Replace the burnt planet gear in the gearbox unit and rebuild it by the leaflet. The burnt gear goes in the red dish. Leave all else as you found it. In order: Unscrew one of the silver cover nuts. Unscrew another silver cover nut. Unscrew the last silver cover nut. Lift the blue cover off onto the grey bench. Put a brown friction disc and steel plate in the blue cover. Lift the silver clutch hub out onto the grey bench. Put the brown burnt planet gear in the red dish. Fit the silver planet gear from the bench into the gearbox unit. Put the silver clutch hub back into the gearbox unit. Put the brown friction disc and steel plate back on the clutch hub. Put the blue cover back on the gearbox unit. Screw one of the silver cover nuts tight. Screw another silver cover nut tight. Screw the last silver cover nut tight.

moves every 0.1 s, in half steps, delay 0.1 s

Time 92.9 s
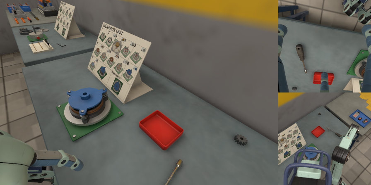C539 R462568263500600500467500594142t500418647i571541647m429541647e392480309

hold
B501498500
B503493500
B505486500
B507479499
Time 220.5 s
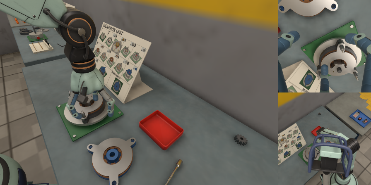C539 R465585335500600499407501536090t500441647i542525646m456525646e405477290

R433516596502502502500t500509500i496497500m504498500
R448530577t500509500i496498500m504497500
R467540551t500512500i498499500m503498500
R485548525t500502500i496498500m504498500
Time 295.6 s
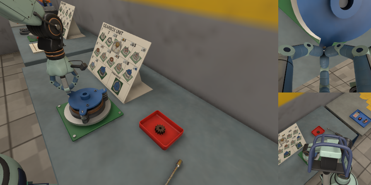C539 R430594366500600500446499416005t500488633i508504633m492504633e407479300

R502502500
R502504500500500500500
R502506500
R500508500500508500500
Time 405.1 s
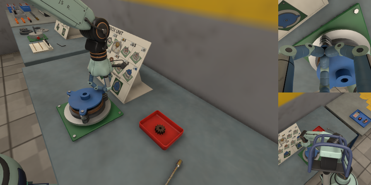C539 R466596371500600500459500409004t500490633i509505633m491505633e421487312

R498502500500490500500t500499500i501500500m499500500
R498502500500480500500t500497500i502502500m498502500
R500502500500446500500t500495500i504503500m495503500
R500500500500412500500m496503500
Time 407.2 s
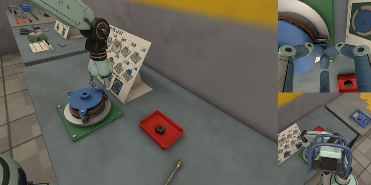C539 R466596371500600500600500502005t500490633i510505633m491506633e421487312

R500502500500588500500t500501499i498499499m501499499
R500502500500604500500t500507494i491495492m509495492
R500502500500606500500t500513491i483491485m515492485
R500502500500604500500t500517487i479488479m520489479
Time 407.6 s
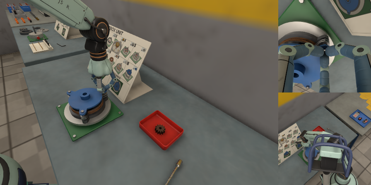C539 R466596371500600500581500441004t500490633i509505633m492505633e421487312

R502500498500606500500
R502500498500602500500i479487480
R502502500500602500500
R502502500500604500500
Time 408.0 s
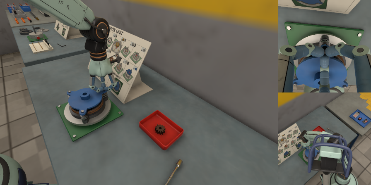C539 R466596371500600500515500401004t500490633i509505633m492505633e421487312

R502502498500596500500
R502502498500562500500
R504502497500522500500
R500500500500490500500
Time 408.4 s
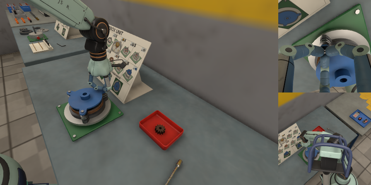C539 R466596371500600500461500408005t500490633i510505633m492505633e421487312

hold
hold
hold
hold
Rt500509494i487492490m513493490
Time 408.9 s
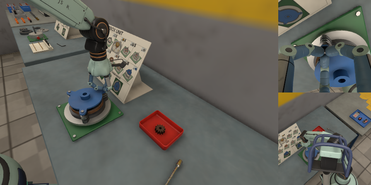C539 R466596371500600500466500406004t500490633i509505633m492505633e421487312

R500496500500500500500t500501499i499499499m501499499
R499478496t500498500i502501500m498501500
R500454492t500496500i504502500m496502500
R498430478500498500500t500489500i509506500m490506500
R497418462500494500500t500480500i518511500m482511500
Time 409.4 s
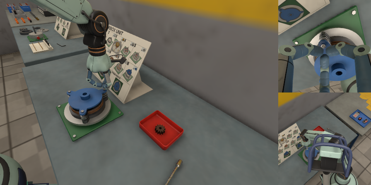C539 R466589370500600500467500406009t500488633i511506633m490506633e419486310

R488416439500492500500t500481501i516510501m483510501
R481426422498490500500i512507501
R479438410498490502500
R477448403498490502500
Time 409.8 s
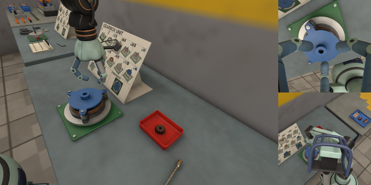C539 R463574358500600501472501404046t500468634i526515634m474515634e410479297

R478456398498492500500
R480460394498492500500
R478466398498492500500
R478472408498492500500
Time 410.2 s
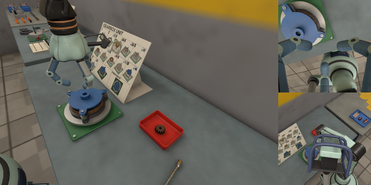C539 R458562334500600501479501402050t500467634i528516634m472517634e395476282

R485480434496494501500
R491486455496496501500
R498494478
hold
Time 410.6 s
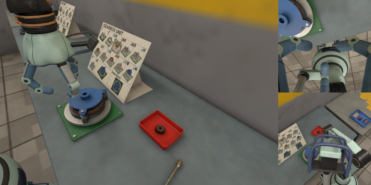C539 R454558321500600500483500402050t500467634i528517634m472517634e382476277

hold
R500500500
hold
hold
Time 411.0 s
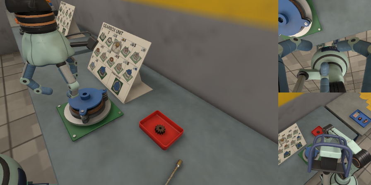C539 R454558321500600500483500402050t500467634i528517634m472517634e382476277

hold
hold
hold
hold
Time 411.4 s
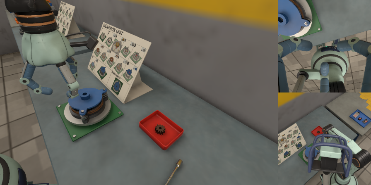C539 R454558321500600499483499402050t500467634i528517634m472517634e382476277

hold
hold
hold
hold
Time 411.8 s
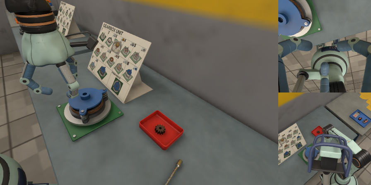C539 R454558321500600499483499402050t500467634i528517634m472517634e382476277

done
